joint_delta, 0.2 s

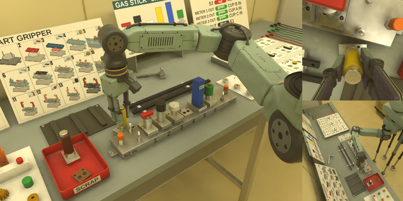R joints 31 99 -80 105 102 -98 62, 669 185 64, 0 0 -100, -24 97 0, 26. Torso joints 613. Base. Camera 96 460 526, 69 -47 -55, -58 -81 -4

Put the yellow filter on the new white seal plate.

R498511517491514485499488 B500500500
